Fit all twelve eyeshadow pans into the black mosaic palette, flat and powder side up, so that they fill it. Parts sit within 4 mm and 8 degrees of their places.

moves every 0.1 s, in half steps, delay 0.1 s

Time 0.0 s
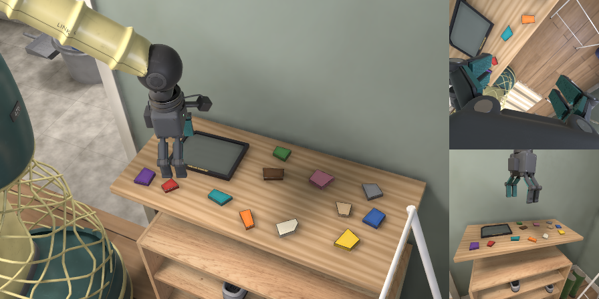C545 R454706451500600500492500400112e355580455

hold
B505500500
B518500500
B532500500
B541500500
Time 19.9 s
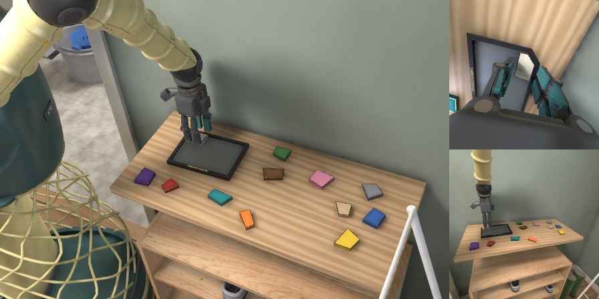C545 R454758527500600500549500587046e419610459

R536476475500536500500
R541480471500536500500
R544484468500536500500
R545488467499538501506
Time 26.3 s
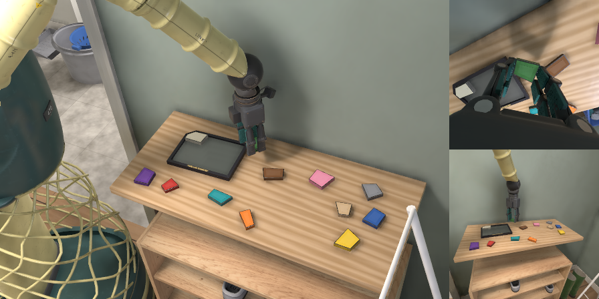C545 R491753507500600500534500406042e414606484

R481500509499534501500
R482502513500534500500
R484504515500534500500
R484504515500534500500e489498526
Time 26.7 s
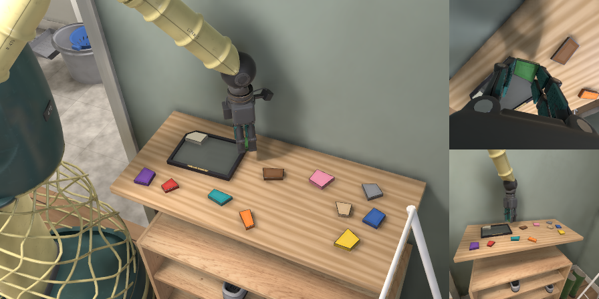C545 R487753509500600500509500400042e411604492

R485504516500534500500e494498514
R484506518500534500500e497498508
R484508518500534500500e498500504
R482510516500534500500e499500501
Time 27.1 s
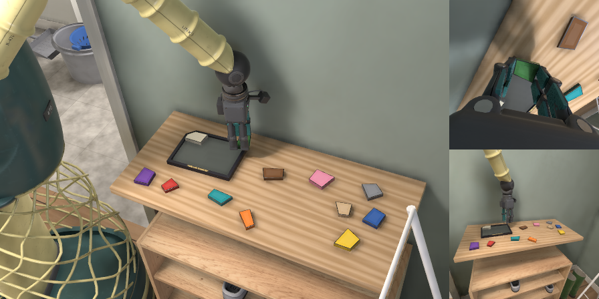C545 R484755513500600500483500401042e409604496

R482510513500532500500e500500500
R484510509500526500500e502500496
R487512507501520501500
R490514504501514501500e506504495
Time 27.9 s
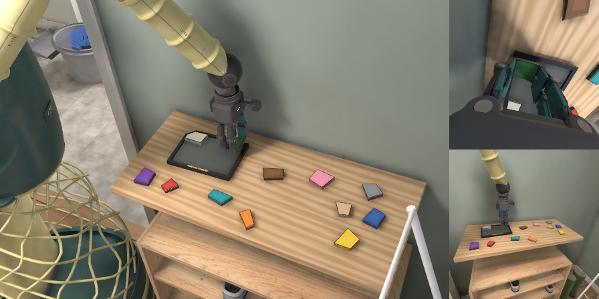C545 R479759516499600500455500411042e410604496

R500500500
R499502499
R497504500
R497506500499502499500
R497508500
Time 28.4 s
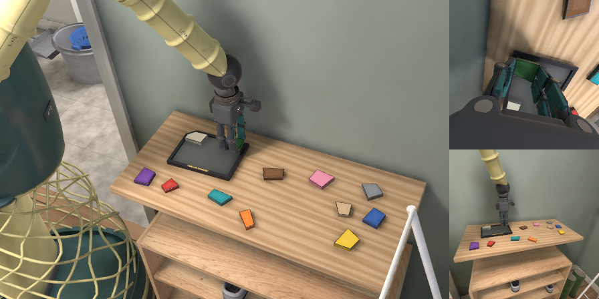C545 R479759516500600500455500411042e410605496

R497508500
R499508499
R499510499
R500510500
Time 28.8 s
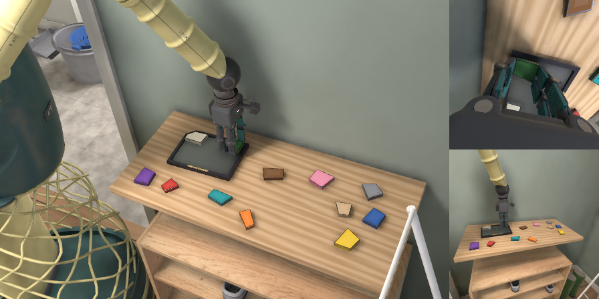C545 R478761516500600500454500411042e411605497

R500506500
R500502500
hold
hold
R500500500
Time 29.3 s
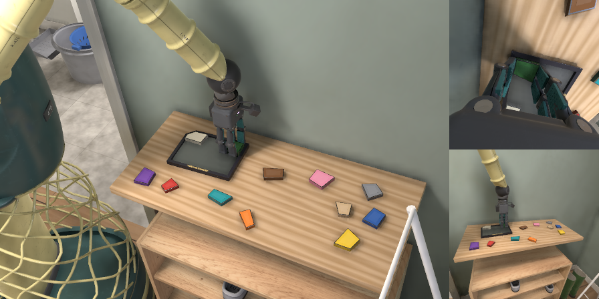C545 R478763516500600500454500411042e412606497

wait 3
R501500501
hold
R503500500
R503500500
hold
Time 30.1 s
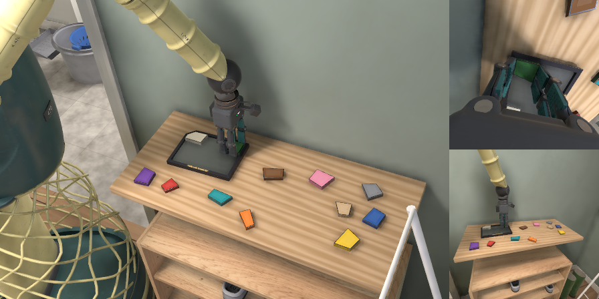C545 R478763516500600500454500411042e412607497

R501500501501502499500
hold
R503500500500500500500
R500500500
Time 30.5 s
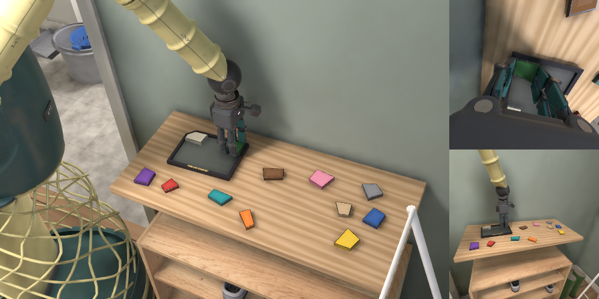C545 R479763516500600500454500411042e412607497

hold
hold
hold
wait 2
R500500500500500500514
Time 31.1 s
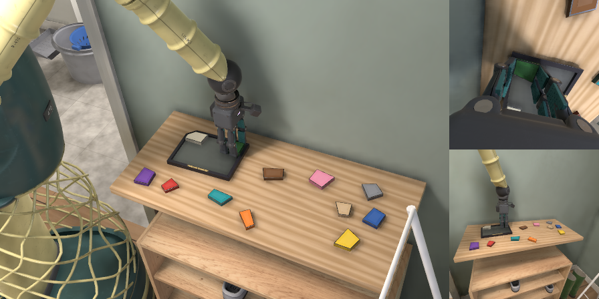C545 R479763516500600500454500411042e412607497

R500500500500500500503
R500500500500500500505
hold
hold
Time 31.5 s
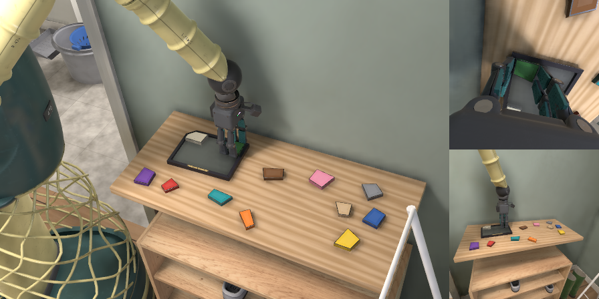C545 R479763516500600500454500411048e412607497

hold
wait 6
R500482497500494500500
R506466492500488500500
R520460474500478500500
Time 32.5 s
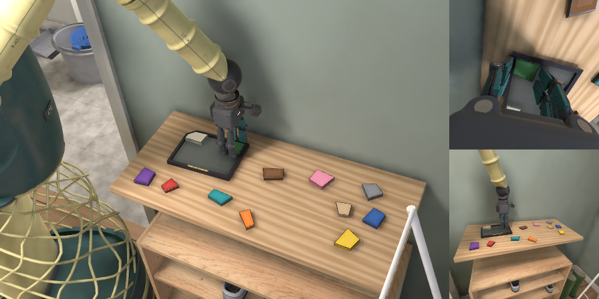C545 R479762516500600500455500410052e412606496

R534466458500470500500
R548472443500468500500
R554478434500470500500
R554482432500474500500
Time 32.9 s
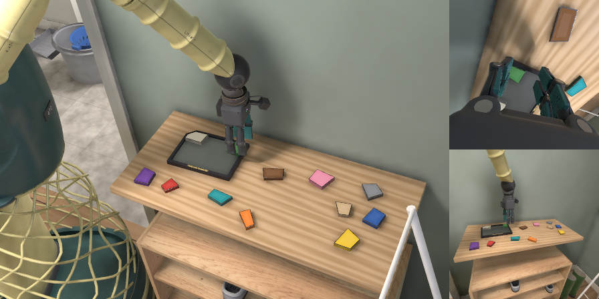C545 R486754507500600500474500403052e412604485

R555484433500474500500
R557486432500474500500
R557490429500476500500
R555492427499476499500
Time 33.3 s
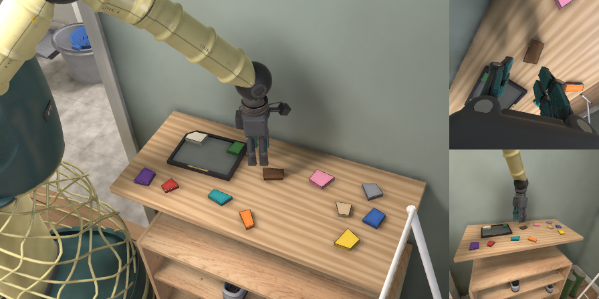C545 R498750492500600501494501400052e417607469

R555496430499476499500
R557496432499474499500
R557500432500470500500
R557502432500470500500
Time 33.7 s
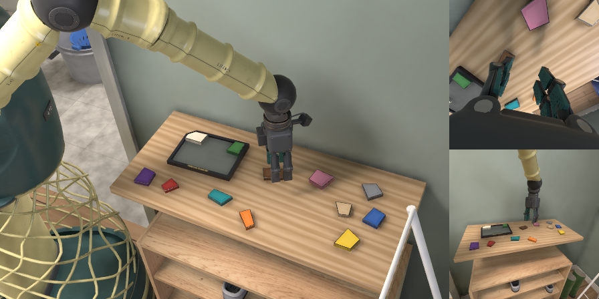C545 R510749477500600500513500401052e421613455

R557504432499470499500
R555506433499470499500
R554510434499470499500
R555516433500468500500
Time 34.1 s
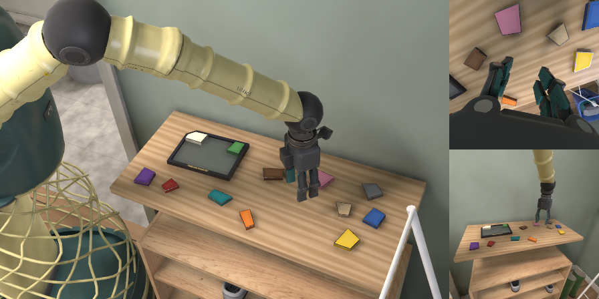C545 R522750462500600500535500406052e426622443

R555518433501468499500
R555522433500470497500e523562451
R554522434499472499500
R549522441499474499500
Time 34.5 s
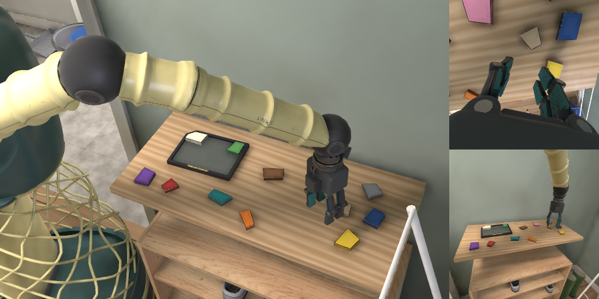C545 R534754447500600501557501418052e432635432

R542522451499476499500
R530518464499482499500
R519512477500488497500
R510504491
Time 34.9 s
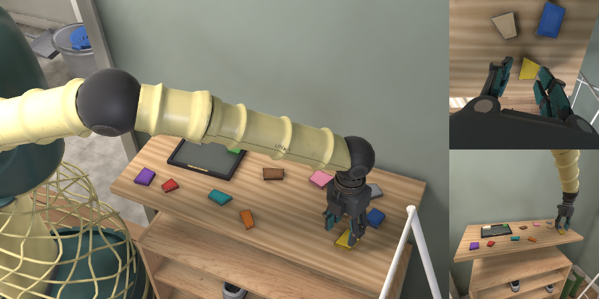C545 R543759435499600500570501429052e436647427

R503500497
hold
hold
hold
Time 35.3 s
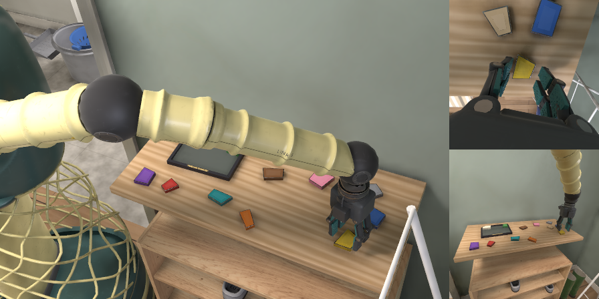C545 R544759434500600500572500430052e436649426

hold
R500498503
hold
R500498503
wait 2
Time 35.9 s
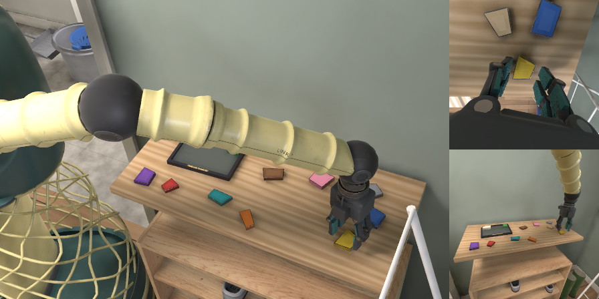C545 R545759434500600500572500430052e436649426

R501510501500498500500
R500520503
R499526501
R500524500
R500514500
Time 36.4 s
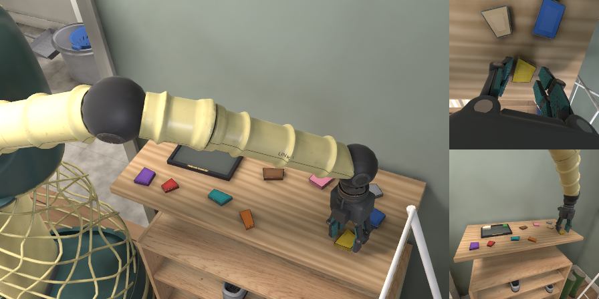C545 R545763434500600500572500431052e437651427

hold
R499498501
R499498501500500500493
hold
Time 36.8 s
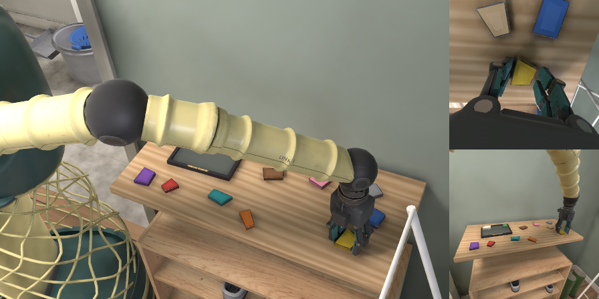C545 R545765434500600500572500431052e438652427

hold
hold
R499498501500500500491
hold
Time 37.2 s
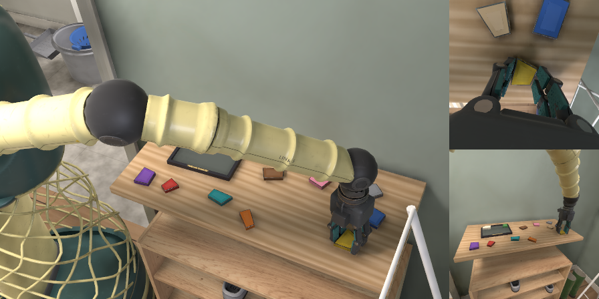C545 R545765434500600500572500431045e438652427

hold
R500500500
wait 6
R496482504500504500500
R490464509500510500500
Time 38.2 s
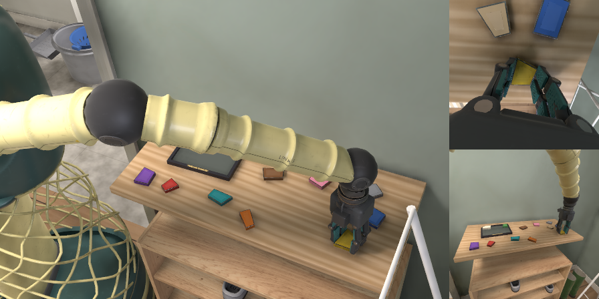C545 R545765434500600500572500431040e438652427

R475454529500518500500
R458456549499526501500
R449464560499528501500
R445472564501528501500e473438524
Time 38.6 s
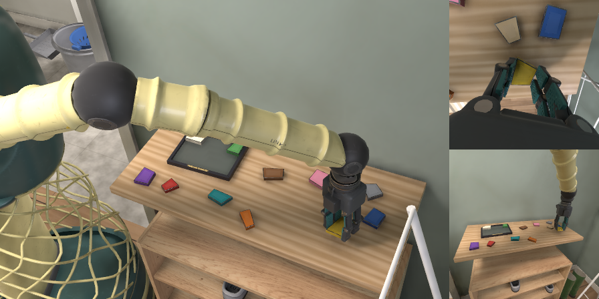C545 R540757440501600500563500422040e434641429

R442480564501526501500
R442482564501524501500
R442484567500524503500
R440488568500524503500
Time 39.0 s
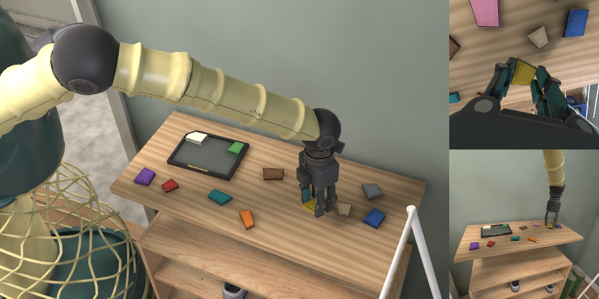C545 R527752454501600500546500411040e428627436

R440490568500524500500
R442490567500524500500
R440492568501526501500
R439496570501526501500
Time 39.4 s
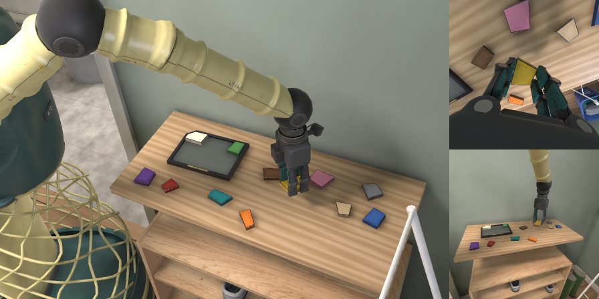C545 R515750469501600500529500404040e423616448

R439500567501526501500
R439500567499524501500e478468553
R440502568499524501500
R442504567501524501500
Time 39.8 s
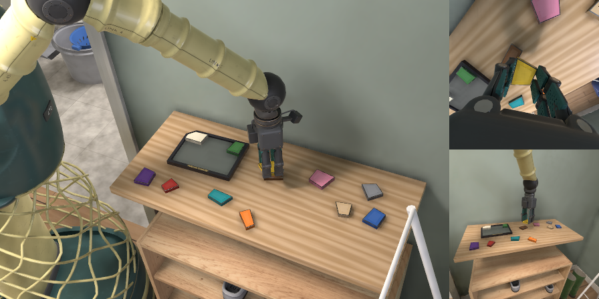C545 R501749483500600500510500400040e418608460

R442506567501522501500
R443506566500522500500
R442510567500524500500
R442510567501524501500
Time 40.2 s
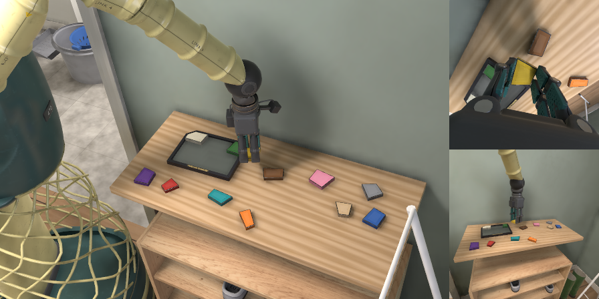C545 R489751498500600500492500400040e413603474

R443516566501526501500
R446518563501528501500
R454520556500528500500
R463518542500526500500
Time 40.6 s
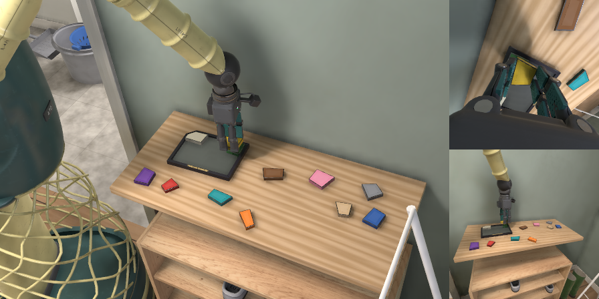C545 R477754512500600500472500404040e408601489

R476518527500518500500
R487516515501512501500e504506507
R495510507
R499502501500502500500
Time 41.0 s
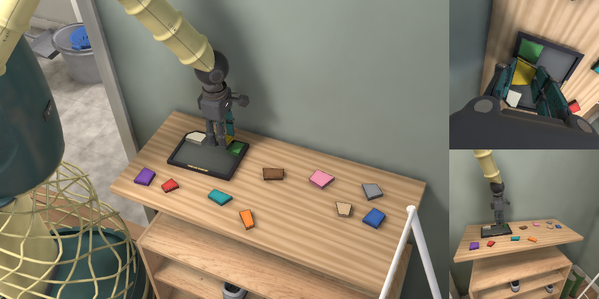C545 R471758519500600500458500409040e406601497

hold
hold
hold
R501500499
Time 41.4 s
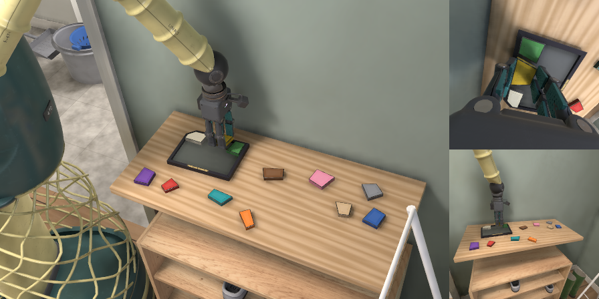C545 R471758519500600500457500410040e406602497

hold
hold
R501502501
R503504500
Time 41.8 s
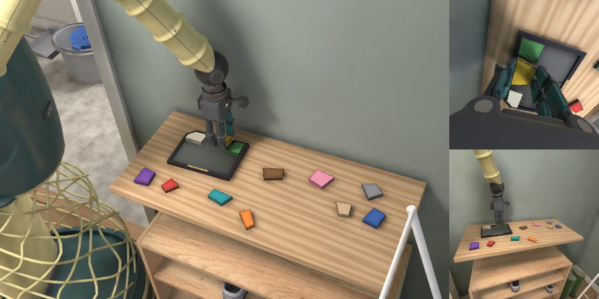C545 R471758519500600500457500410040e406602497

R503504500
R501504499
R501504499
hold
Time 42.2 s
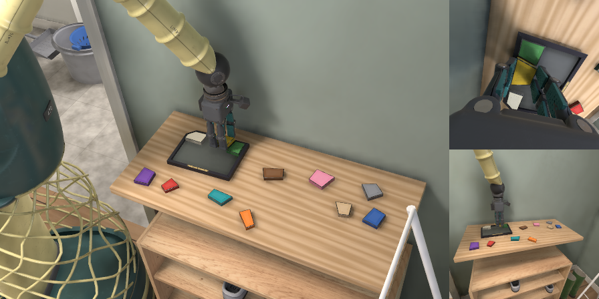C545 R472759519500600500457500410040e407602497

R500504500
hold
R500504500
hold
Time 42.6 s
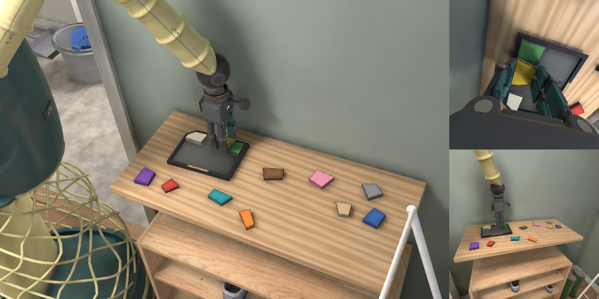C545 R472760519500600500457500410040e408603497

R500502500
R499502499
R499504499
R500504500
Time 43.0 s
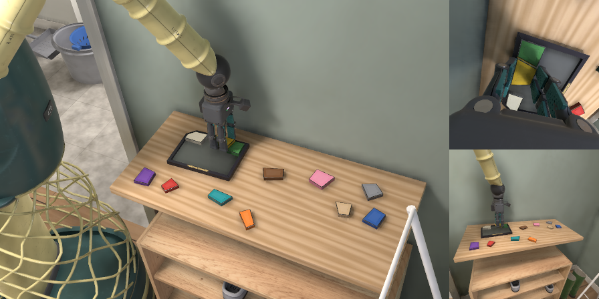C545 R472761519500600500457500410040e408603497

hold
R499502501
hold
hold
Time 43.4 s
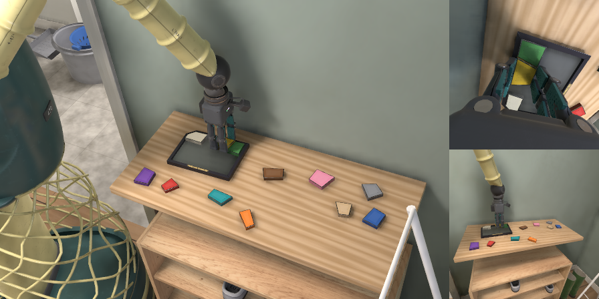C545 R472762519500600500457500410040e409604498

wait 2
R500500500501500499514
R500500500501500499503
R500500500500500500504
hold
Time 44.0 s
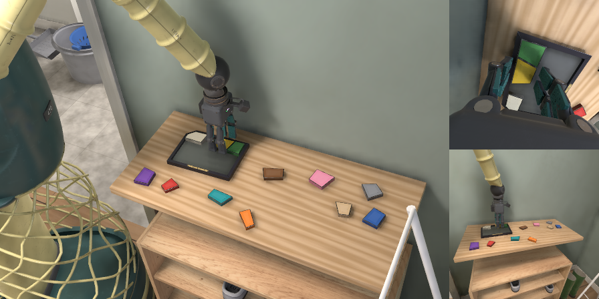C545 R472762519500600500457500410054e409604497

hold
hold
hold
hold
hold
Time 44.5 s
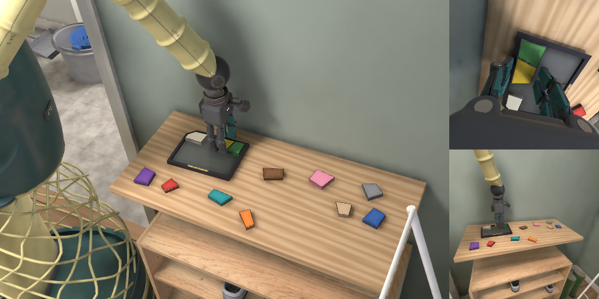C545 R472762519500600500457500410050e409604497

hold
R504480496
R515462489500498500500
R537458469500496500500
R559464452500494500500
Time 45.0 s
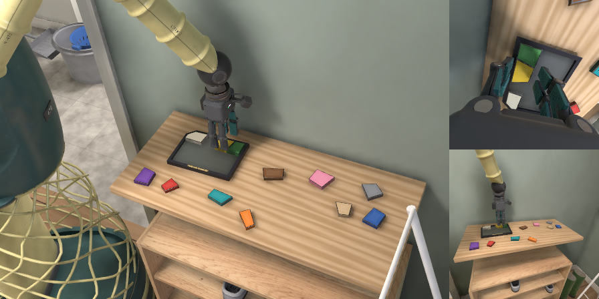C545 R474756517500600500458500409050e407602496

R573474441
R573482438500496500500
R573484438500496500500
R573486438500496500500e532522446
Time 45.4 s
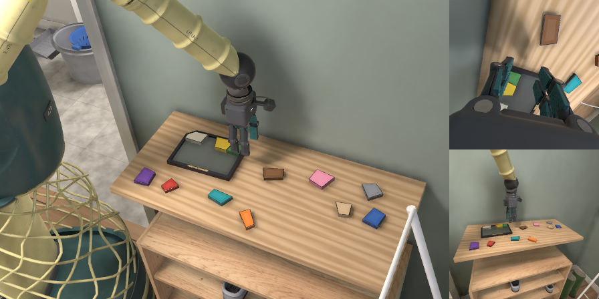C545 R489751504500600500461500408050e411603485

R575492437
R575494437499496499500
R573496438499496499500
R575498439499496499500
